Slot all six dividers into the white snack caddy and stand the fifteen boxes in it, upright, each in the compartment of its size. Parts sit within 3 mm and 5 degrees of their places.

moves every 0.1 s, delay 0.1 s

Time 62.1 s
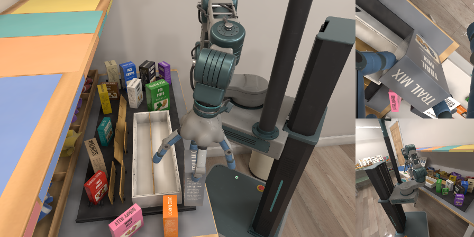C538 R510624360486599496503496400075t500453657i598500656m500548657r402500655e527546432

R510525471501494504500
R508527475501495504500
R506525482501496503500
R504521488501497503500
R502515494
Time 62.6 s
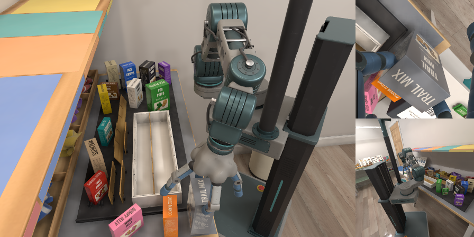C538 R513637348481598497512500401075t500453657i598500656m500548657r402500655e530552418

R502511498
R501508500
R500507501
R500504501
hold
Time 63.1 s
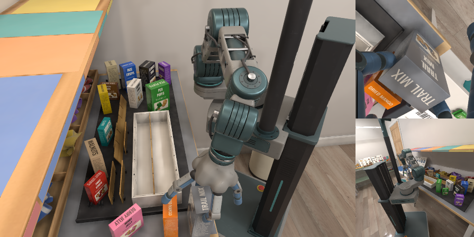C538 R514641348480598497512499401075t500453657i598500656m500547657r402500655e530554417

hold
R498502500
R495503500
R494503499
R495502500
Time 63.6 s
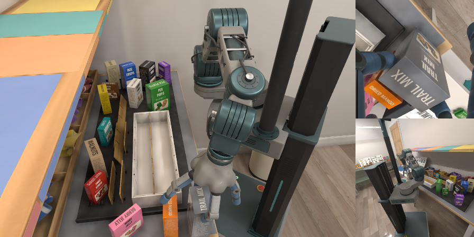C538 R512641347480598497512499401075t500453657i598500656m500547657r402500655e530554417

R498502500
hold
hold
R500502500501500500500t500507499m500488498
Rt500501500m500501500
Rt500498500m500502500
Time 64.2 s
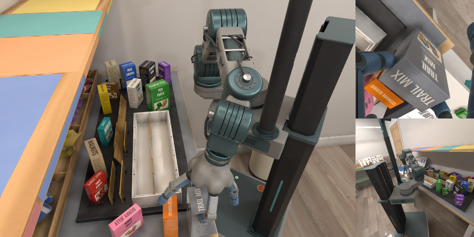C538 R511641347480598497512500401077t500452657i598500656m500548657r402500655e529554416

Rt500496500m500504500
Rt500492500i507500496m500507500r492500496
Rt500492500i515500491m500508500r486500492
Rt500495500i520500487m500505500r481500488
Ri517500488r483500489
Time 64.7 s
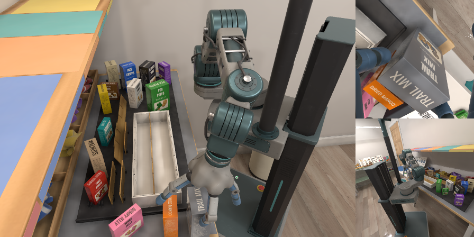C538 R511642347480598498512500401093t500444657i607500651m500556657r394500651e529554416

Ri513500490r487500490
Ri507500495r491500493
R501494501i504500497
R504483501i503500498
R505476501r499500499
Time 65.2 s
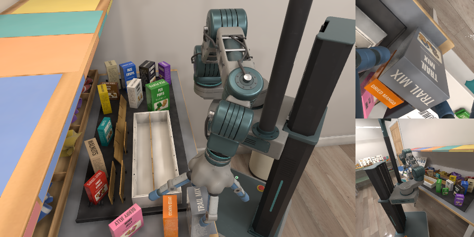C538 R512639348480598498512500401094t500444657i623500639m500556657r377500639e529553417

R505477501
R503484501
hold
hold
hold
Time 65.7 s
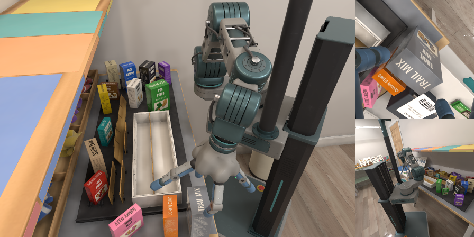C538 R513632348480598498512500401094t500444657i624500638m500556657r376500638e530551418

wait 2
Rt500495502i496500503m500505501r504500503
Rt500483503i487500510m500517503r513500510
Rt500473502i476500516m500530502r523500516
Rt500473500i474500516m500530500r526500516
Ri480500511m500523497r520500511
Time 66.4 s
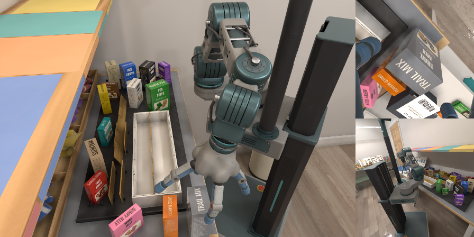C538 R513632348480598498512500401145t500418660i604500652m500582660r395500652e530551418

Rt500488497
Rt500494498
hold
R499499501t500505500i493500500m500494500r507500500
R493497508501499499500t500512500i488500500m500488500r513500500
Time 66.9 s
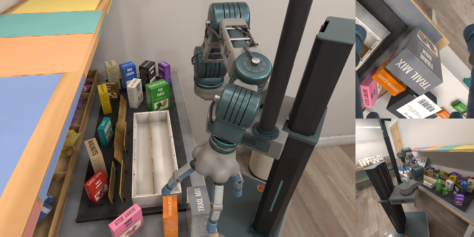C538 R513632348480598498512500401161t500408657i593500658m500592658r407500657e530551418

R485496517503497498500t500512500i488500500m500488500r512500500
R473496530505496497500t500511500i489500500m500489500r512500500
R465498541507495496500t500511500i489500500m500489500r512500500
R460501548507496495500t500512500i489500500m500489500r512500500
R459504551506497495500t500511500i489500500m500489500r512500500
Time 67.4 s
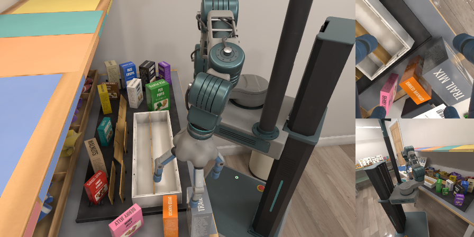C538 R502631362485599504519507402132t500425658i576500658m500576658r425500658e525548425

R459507552505499496500t500511500i489500500m500489500r512500500
R460508552504501496500t500511500i489500500m500489500r512500500e483499530
R461509553503504496500t500511500i489500500m500489500r512500500e485499531
R462510554502506496500t500512500i489500500m500489500r512500500e485500531
R463510554500508497500t500512500i489500500m500489500r512500500
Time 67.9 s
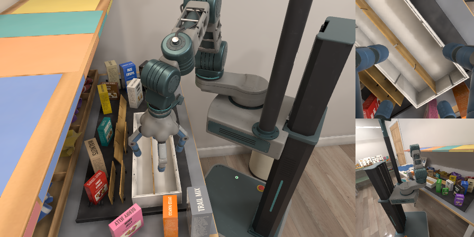C538 R479635392493599511517512402096t500444658i559500658m500559658r443500658e514546444

R464510555499509497500t500512500i488500500m500488500r512500500
R465510556499512498500t500512500i488500500m500488500r512500500
R466511556499514498500t500513500i488500500m500488500r512500500
R467512557498515499500t500513500i487500500m500487500r513500500
R468512558497517500500t500513500i487500500m500487500r513500500
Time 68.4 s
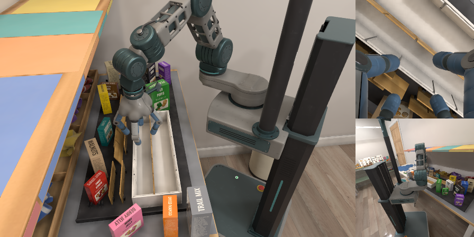C538 R461641421500600510496510401059t500464658i542500658m500542658r461500658e508545460

R469512558497519500500t500508500i487500500m500487500r513500500
R470512558497520500500t500506500i487500500m500488500r506500500
R469513557496522501500t500504500i494500500m500493500r506500500
R469514556496523502500t500502499i498500499m500498499r502500499
R470515549497523502500t500505498i494500497m500494497r508500497
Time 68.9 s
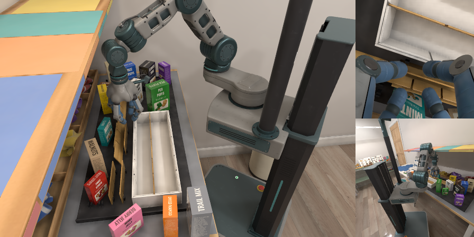C538 R445648451501600503459503409035t500474658i528500658m500528658r473500658e501548476

R473516540498521502500t500501500i497500500m500498500r502500500
R478514527499515501500m500498500
R484511516499510501500
R491506507
R497502502500502500500
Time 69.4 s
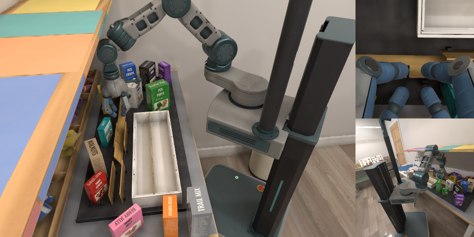C538 R435654464500600500438500421032t500475658i525500658m500525657r475500658e495552481

hold
hold
hold
R500507500500500501500
R500514500e499508501
R500517500
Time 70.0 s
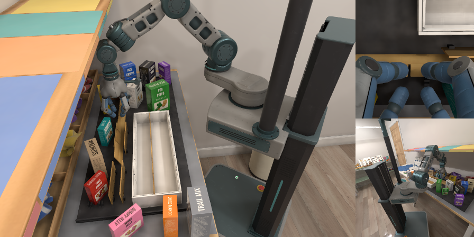C538 R435656464500600500438500422032t500475658i525500658m500525657r475500658e494554481

R501516500
R503510500
R506505501
R507500502
R508499501
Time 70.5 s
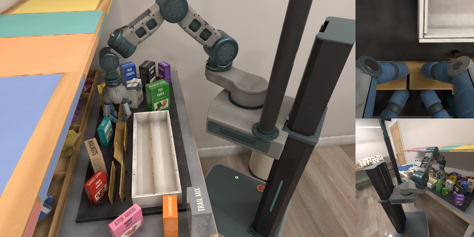C538 R437662464500600500438500422032t500475658i525500658m500525657r475500658e494555481

R508498500
R508499501
R505499501
hold
hold
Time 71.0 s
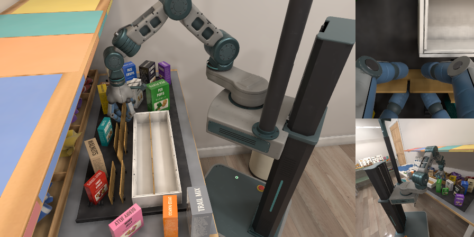C538 R440661464500600500438500422032t500475658i525500658m500525657r475500658e496554482

hold
Rt500506500i494500500m500496501r506500500
Rm500496501
Rt500506500i494500500m500495500
Rt500506500i494500500m500494500r506500500
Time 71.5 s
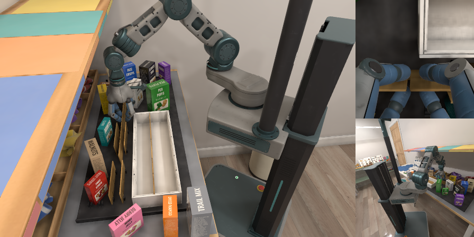C538 R440661464500600500438500422023t500480658i520500658m500522658r480500658e496554482

Rt500506500i494500500m500494500r506500500
Rt500506500i494500500m500494500r506500500
Rt500506500i494500500m500494500r506500500
Rt500506500i494500500m500494500r506500500
Rt500500499i496500499m500496499r501500499
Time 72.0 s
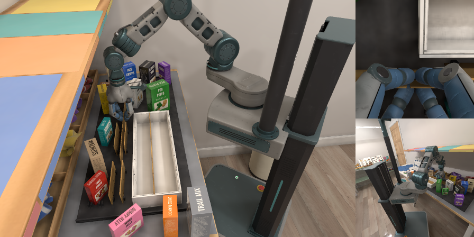C538 R440661464500600500438500422009t500487658i513500658m500515658r485500658e496554482

Rt500506496i491500495m500491495r509500495
Rt500511493i484500490m500484490r517500490
Rt500515491i479500486m500479486r523500486
Rt500514492m500480488r521500488
Rr520500488
hold
R500499500
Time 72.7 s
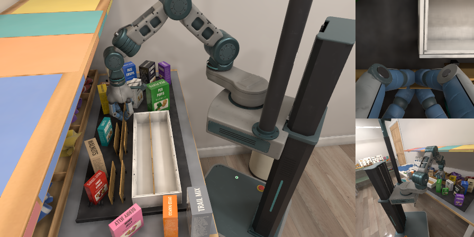C538 R440661464500600500438500422004t500489657i511500657m500512657r488500657e496554482

R500493500
R500486500
R500480499500500501500
R500475497500500502500
R501471492500499505500
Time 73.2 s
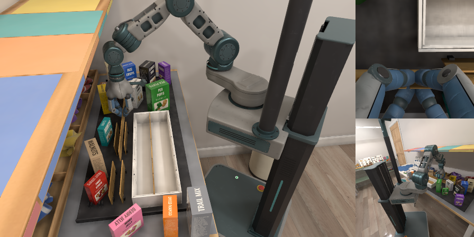C538 R440655464499600500438499422004t500489657i511500657m500512657r488500657e498552482

R505467486501498506500
R513466478502493505500
R522468472503488503500
R528471470504489500500
R532474469504495498500
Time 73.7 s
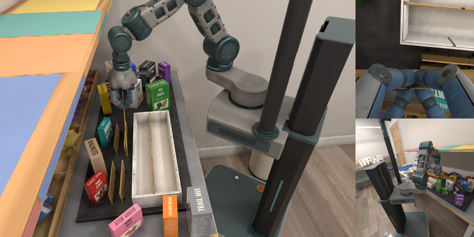C538 R446639454491600502448497415004t500489657i511500657m500512657r488500657e510543481

R535477467504504496500
R538480467504512495500
R539485468503516495500
R539491469502516496500
R536502472500511497500
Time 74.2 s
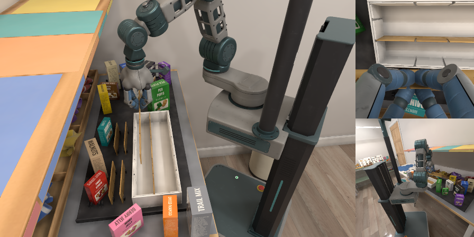C538 R465628438497600509436505423004t500489657i511500657m500512657r488500657e518538475

R533513476498505498500
R530525479494498498500
R527531481491493498500
R522528486491493499500
R515520491493494499500
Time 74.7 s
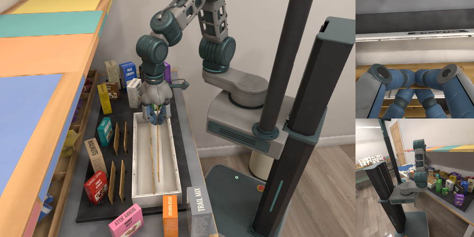C538 R482639425500600500436500423004t500489657i511500657m500512657r488500657e522538473

R508510495
R502503498498499499500
R500500500t500513493i480499487r519499488
R500500501499500500500i480499487r519499488
R500500500i480499487r519499488
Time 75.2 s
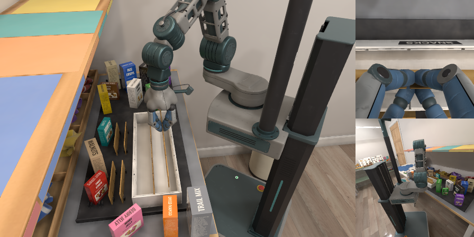C538 R484642424501600497439498421004t500489657i511500657m500512657r488500657e522538473

Ri480499487r519499488
R500502500i480499487r519499488
R500506500i480499487r519498488
R500508500i480498487r519498488
R500509500i480498487r519498488
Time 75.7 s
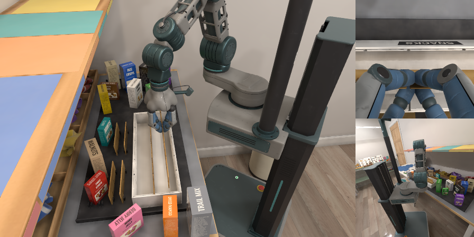C538 R484644424501600496439498421004t500489657i511500657m500512657r488500657e521539473

R500507500i480498487r519498488
R500505500i480498487r519498488
R500503501i480498487r519498488
R500501503i480498487r519498488
R500501503500500501500i480498487r519498488
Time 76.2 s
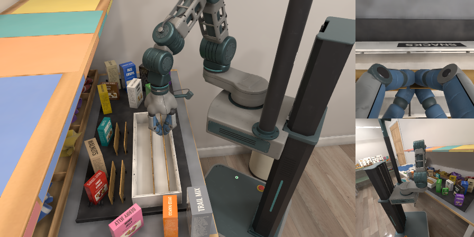C538 R484646424501600496439498421004t500489657i511500657m500512657r488500657e520539472

R500501501i480498487r519498488
R500503500502500500500t500512493i480498487r519498488
R500504500503500500500i480498487r519498488
R500506499i480498487r519498488e499506495
R500507499501500500500i480498487r519498488
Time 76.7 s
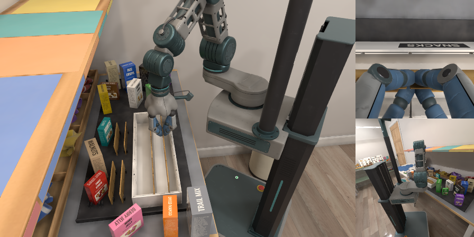C538 R484648424500600499439499421004t500489657i511500657m500512657r489500657e520539471

R500507500i480498487r519498488
R500506499i480498487r519498488
Ri480498487r519498488
R501501500i480498488r519498489
R500500500i480498488r519498489
